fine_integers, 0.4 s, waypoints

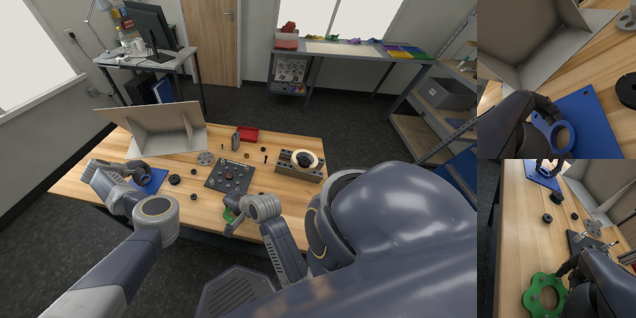R 328 -146 826, 0 0 -100, 98 21 0, 46, tips 15 5 124, 15 86 126, 6 45 63, -10 43 56, -22 41 51. L 661 124 822, 0 0 -100, -88 47 0, 45, tips 16 -15 124, 24 -74 125, 7 -75 125, -10 -43 56, -22 -42 51. Base. Head -30 50. Camera 100 -39 1437, 56 -32 -76, -50 -87 0
32820,-14632,82614,-19743,-24431,20,4572,1530,486,12449,1502,8574,12554,631,4542,6270,-1022,4288,5569,-2181,4147,5127,66129,12394,82233,16206,-26909,35,4471,1567,-1501,12444,2431,-7418,12539,672,-7526,12496,-1001,-4339,5567,-2178,-4164,5107,0,0,0,-5183,8664

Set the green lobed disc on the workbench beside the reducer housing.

32653,-14693,84499,-19746,-24440,16,5861,1474,-568,12451,1500,9837,12553,631,4442,6670,-1022,4188,5969,-2181,4047,5327,66112,12387,82294,16181,-26924,40,2987,1789,-4208,11840,2175,-5970,12240,643,-6320,12123,-1014,-4369,5542,-2108,-4076,5191,4,-10,-2,-5180,8663
